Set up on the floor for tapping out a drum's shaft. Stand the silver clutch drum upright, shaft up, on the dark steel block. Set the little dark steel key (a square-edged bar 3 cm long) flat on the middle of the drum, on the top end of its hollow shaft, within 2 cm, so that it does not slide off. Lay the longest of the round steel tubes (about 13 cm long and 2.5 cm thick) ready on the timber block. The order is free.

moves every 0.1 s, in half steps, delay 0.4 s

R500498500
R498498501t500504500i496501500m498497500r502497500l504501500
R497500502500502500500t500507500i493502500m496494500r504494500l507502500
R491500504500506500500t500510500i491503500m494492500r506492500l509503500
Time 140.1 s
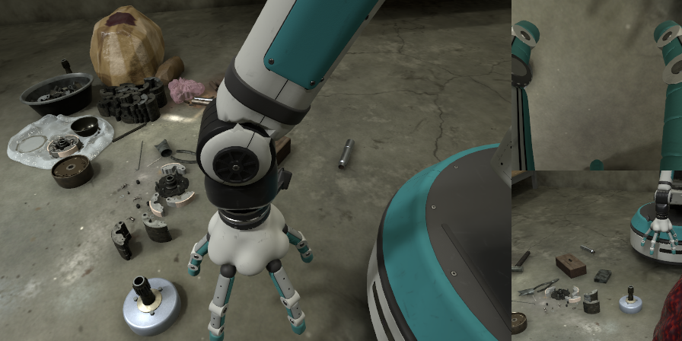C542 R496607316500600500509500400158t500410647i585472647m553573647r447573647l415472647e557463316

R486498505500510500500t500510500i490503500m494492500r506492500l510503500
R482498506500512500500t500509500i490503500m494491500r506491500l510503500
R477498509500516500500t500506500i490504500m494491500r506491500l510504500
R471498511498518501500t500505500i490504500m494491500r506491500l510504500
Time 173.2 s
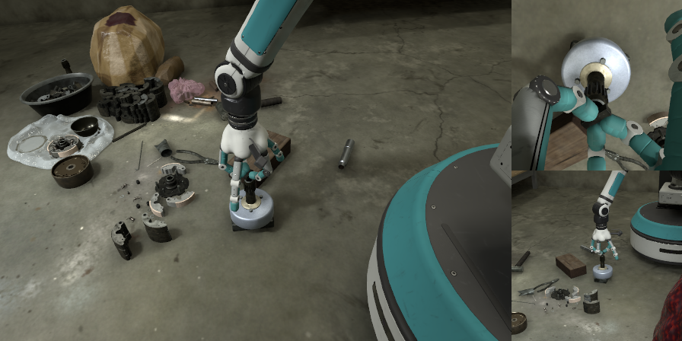C542 R492629394500600500418500557008t500488632i594470643m507509632r493510632l406470643e547488359

R500500500
R498502501
R500502503
R501502502
R501504502
R501506502
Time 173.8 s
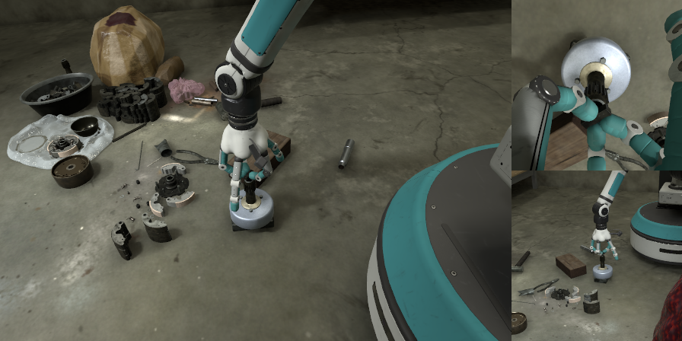C542 R492630395500600500418500557008t500488632i594470643m507509632r493509632l406470643e546489359

R501504502
R500502500
R502502499
R502502499
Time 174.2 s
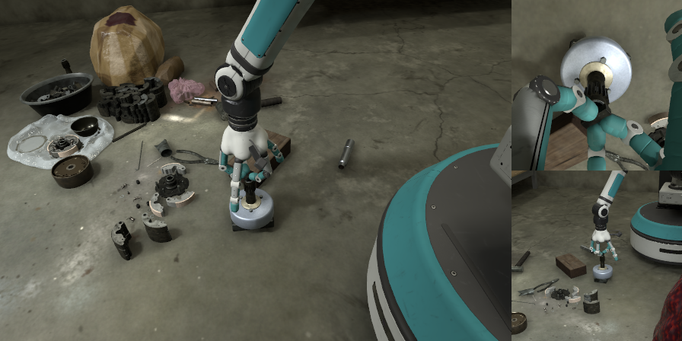C542 R492631395500600500418500557008t500488632i594470643m507509632r493509632l406470643e546490359

R502500499
hold
hold
hold
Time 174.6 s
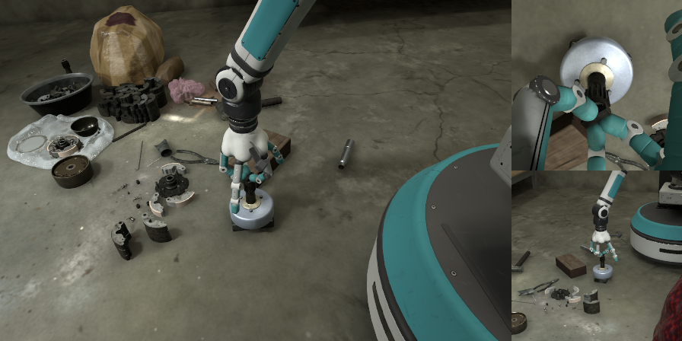C542 R493632395500600500418500557008t500487632i594470643m507509632r493509632l406470643e546490360

R499500498
R499502498
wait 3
Rt500501500m499498499r501499500
Rt500500501m500499500r500499500
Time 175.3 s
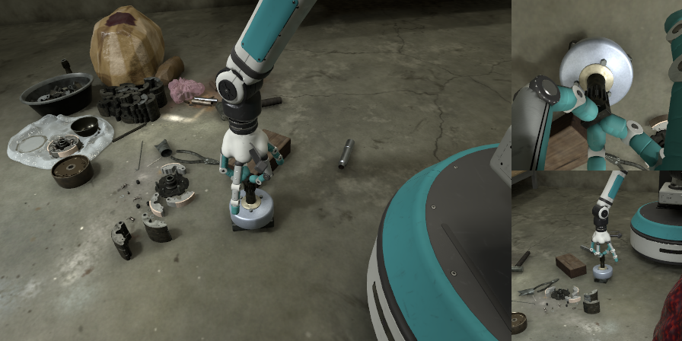C542 R492632395500600500418500557008t500488632i594470643m507509632r493509632l406470643e546490360

Rt500499500m500501500r500501500
Rm501501500r499501500
Rt500498500
Rt500498500m501501500r499502500
Rt500494500i501500499m504505500r496505500l499500499
Rt500492500i510497494m505507500r495507500l490497494
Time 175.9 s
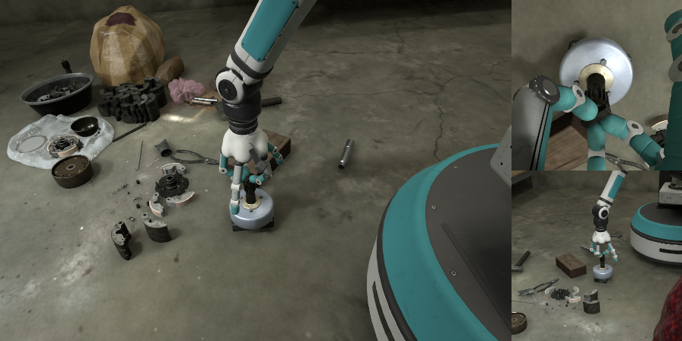C542 R492632395500600500418500557009t500487632i594470643m507510632r492510632l406470643e546490360

Rt500492501i512496492l487496492
Rt500494501i512496492m502503501r498503501l488496492
Rt500500501i510497492r500500501l490497492
Rt500502500i508497494l493498494
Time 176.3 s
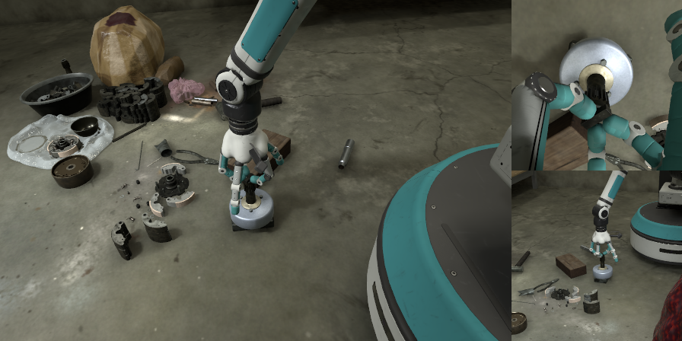C542 R492633395500600500418500557019t500482632i596469642m510513632r490514632l405469642e546491360

Rt500503500i506498495l495498495
Rl497499497
hold
R500496500
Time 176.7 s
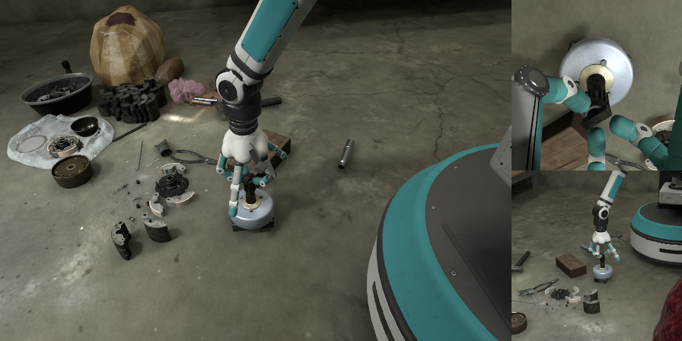C542 R492633395500600500418500557026t500478633i609465632m512516633r488516633l391465632e546491360

R500492500
R500486500
R500480500
R500474500
R501470502
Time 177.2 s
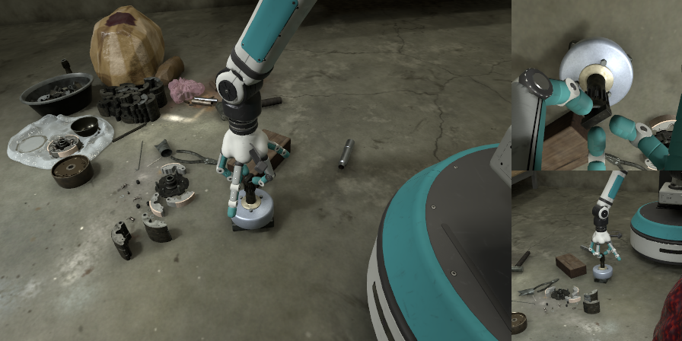C542 R492632395500600500418500557024t500480633i613464629m512516633r488516633l388464629e546490360

R502466503
R504464505
R509466508t500496500m502503500r498503500
R517472512t500493500m504506500r496506500
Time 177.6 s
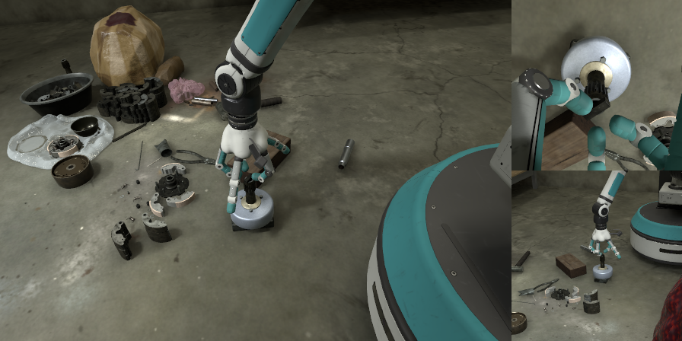C542 R492628395500600500418500557024t500480633i613464629m512516633r488516633l388464629e547487359

R520480517t500490500m505508500r494508500
R523488518500498500500t500493500
R523494518
R520496517500498500500
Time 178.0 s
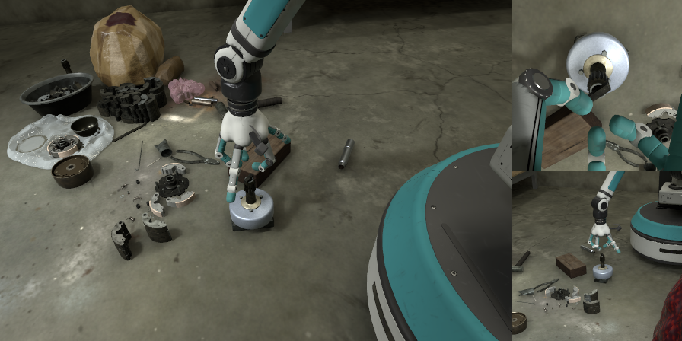C542 R494621396500600500418500557027t500478633i613464629m513517633r487517633l388464629e551482358

R514498515
R510498510
hold
hold
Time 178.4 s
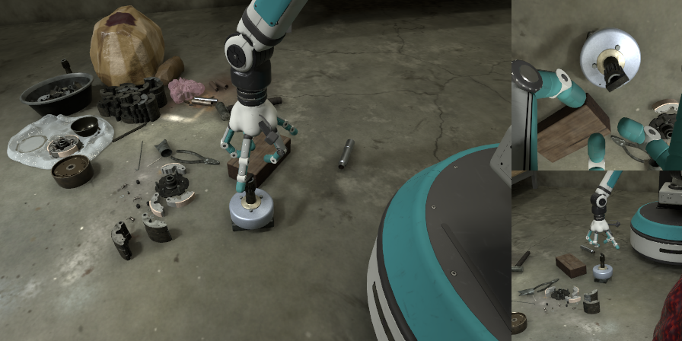C542 R499619400500600500417500556044t500470633i613464629m517524633r482524633l388464629e554481360

R500498500
hold
hold
Rt500498502m502502502r499502502
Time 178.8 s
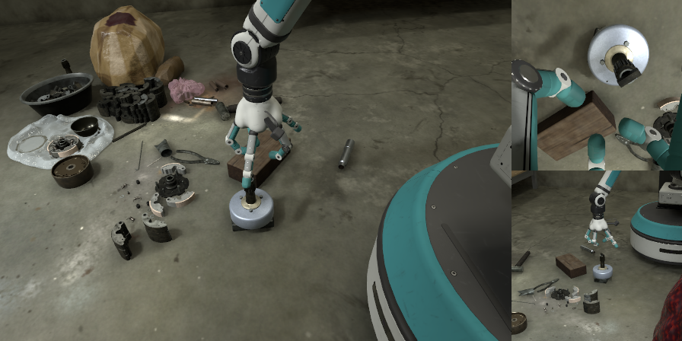C542 R500619402500600500417500555045t500469633i613464629m518524633r482524633l388464629e554481360

Rt500486510m509512510r491512510
Rt500469515m522530516r479530516
Rt500454513m530542512r470542512
Rt500457505m527537504r473537504
Rt500472499
Rt500485497
hold
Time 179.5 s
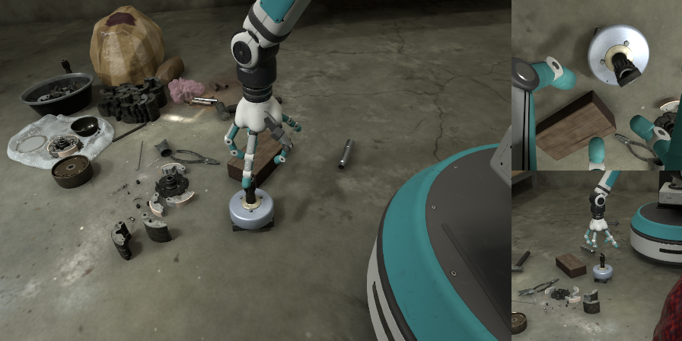C542 R500619402500600500417500555107t500440648i613464629m537551649r464550649l388464629e554481360

hold
hold
R504498502t500509500m498497499r502498499
R506496505t500513500m496495499r504495499
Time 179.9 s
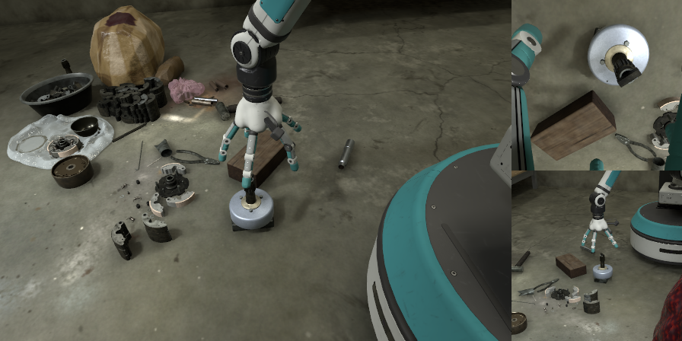C542 R500619402500600500417500555158t500411647i613464629m553572647r447572647l388464629e554481360

R510496507501498502500t500512500m495492500r506492500
R513496508t500509500m494492500r506492500
R518498511t500506500m494491500r506491500
R521498515t500505500m493491500r506491500
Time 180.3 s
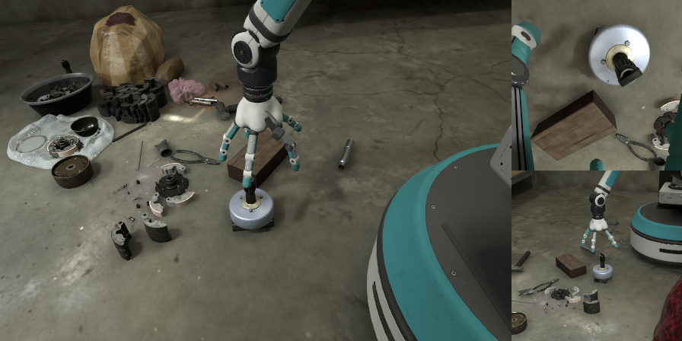C542 R501619403500600500417500555154t500417647i613464629m550569647r449570647l388464629e555480361

R524496519500498500500t500504500m493491500r507491500
R528494521t500505500m493491500r507491500
R533496525t500506500m493491500r507491500
R536498528500498500500t500507500m493491500r507491500
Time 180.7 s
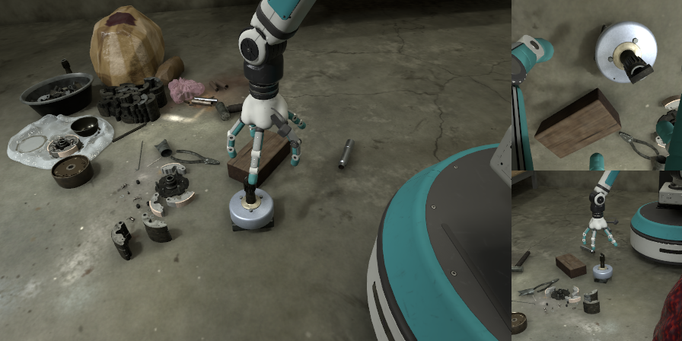C542 R505619405500600500416500555130t500427647i613464629m543559647r457559647l388464629e557479362

R538500531t500507500m493490500r507491500
R541500535500498500500t500508500m493490500r507490500
R545500537t500508500m493490500r507490500
R547500537502498499500t500508500m493490500r507490500
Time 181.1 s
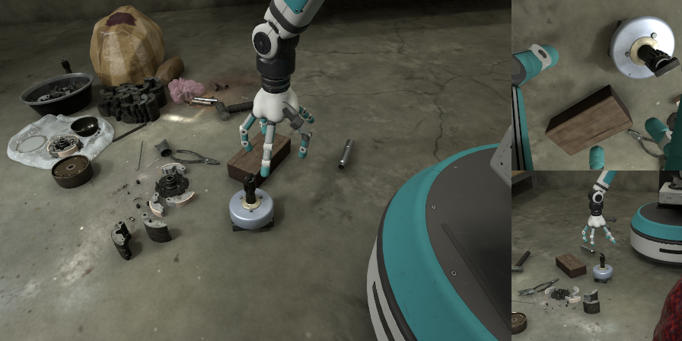C542 R512618411499600500415500553108t500434647i613464629m535549647r465549647l388464629e560478365

R549500536t500509500m493490500r507490500
R550502537500498500500t500510500m493490500r507490500
R551506539500496500500t500511500m497496500r503495500
R551510539t500511500m497496500r503495500
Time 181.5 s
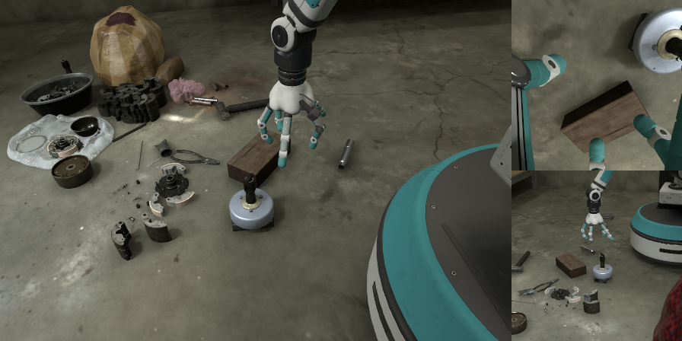C542 R521619419500600500415500552083t500444647i613464629m527537647r473538647l388464629e565478369

R551508542t500511500m498497500r502497500
R551508542500498500500t500511500
R551508542500496500500t500507498i499500501m495494498r505494498l501500501
R549508543t500501500i500500499m500499500r501499500l499500500
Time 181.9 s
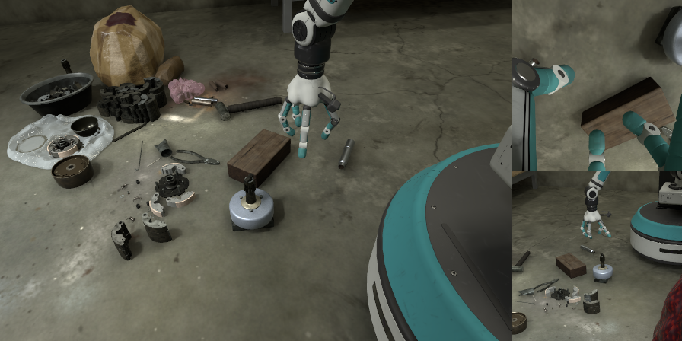C542 R533620427500600500414500550061t500456647i613464629m521529647r479529647l388464629e570479374

R548510541502498499500t500501500i500500499m500499500
R547514537502498499500i501500499m502502501
R548520534502498499500
R546522535502496499500i500500501
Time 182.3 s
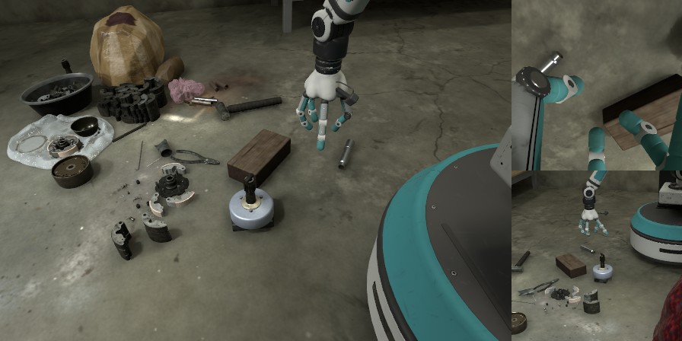C542 R544623437499600499413500549047t500466646i612464630m518525646r482525646l388464630e576482380

R543526535i500500501
R539530533501498502500
R535536531
R533538528500498500500
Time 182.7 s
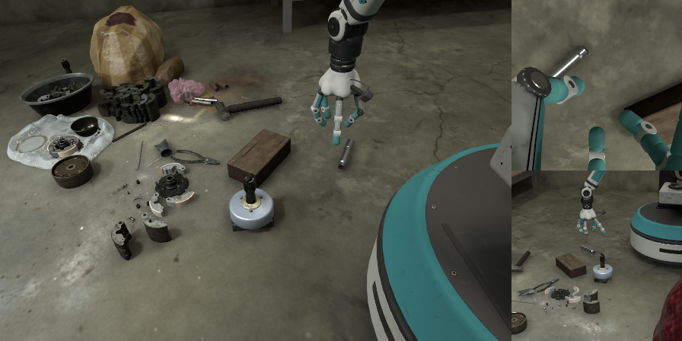C542 R554627445500600500411500546049t500467646i613463628m519526647r481526647l387464629e580486385

R527542520
R520544513502498499500i502499498
R514544509
R510542507500498500500
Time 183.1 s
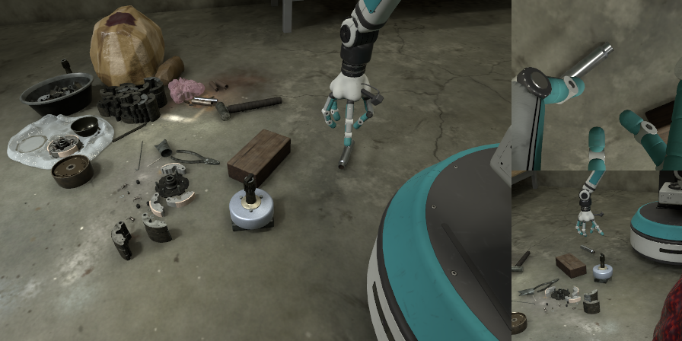C542 R563635452500600499411500545049t500467646i612464631m520526647r481526647l387464629e584493391

R506538505i500500499
R501536502503498500500
R500532500
R500528500
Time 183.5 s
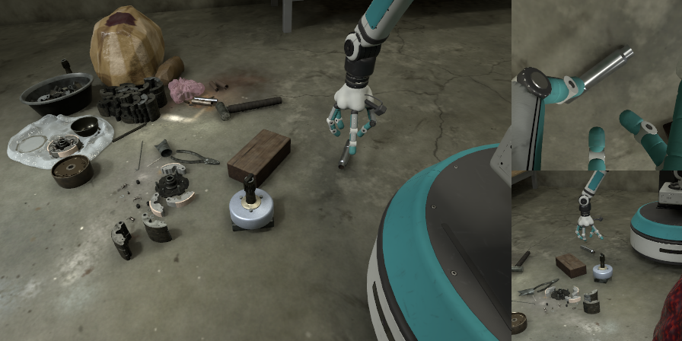C542 R566645454500600499410500544049t500467646i613463629m520526647r481526647l387464629e585502396

R501520502500500500500i500500501
R501516502
R501510502i500500501
R500506500
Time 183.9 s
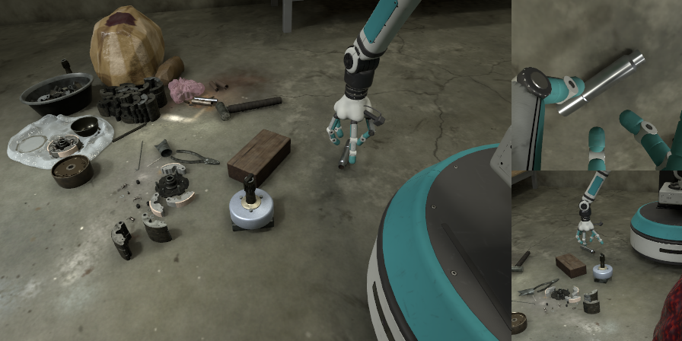C542 R566653455500600500410500543049t500467646i612464629m520526647r481526647l387464629e584507398

hold
R500500500500498500500i501500499
R500498500
hold
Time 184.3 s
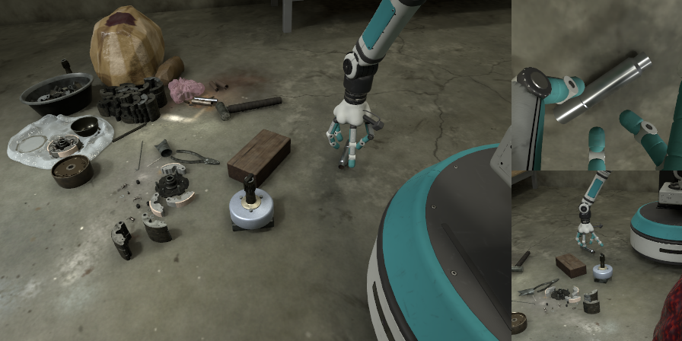C542 R567656455500600500410500543049t500467646i612464630m520526647r481526647l387464629e584510398

Rt500501500m499500500
R500500500i502499498
R500504500t500501500m499499500
R500510500
R500512500t500501500r500499500
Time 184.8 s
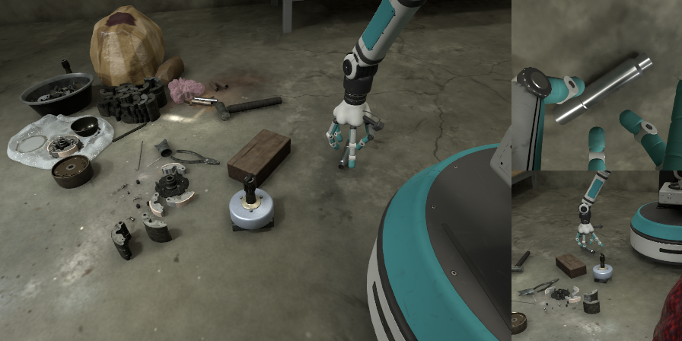C542 R567656455500600500409500542049t500467646i611464631m520526647r481526647l387464629e584510398

R499514498
R499518498t500501500m499499500r501499500
R499518498t500503499i499500501m498497499r502497499l501500501
R500516500t500501500i499500500m499499500r501499500l500499500
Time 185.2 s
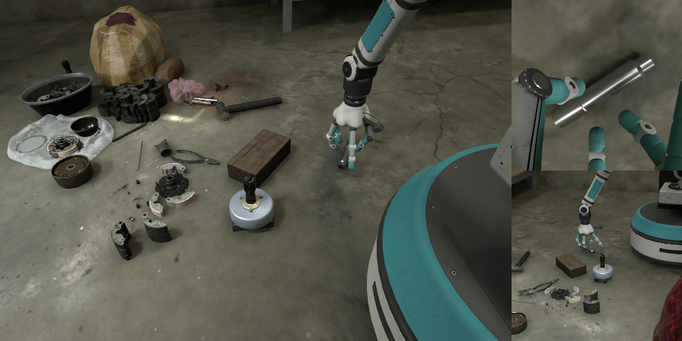C542 R567658455500600500409500542048t500468646i613463629m519526647r481526647l387464629e584512399

R500516500t500502499m499498499r502498499l501500500
R500514500t500500501m500500501r501500500
R500508500t500502499m499498499r502498499
R500504500t500500501m500500501r500500501l497499498
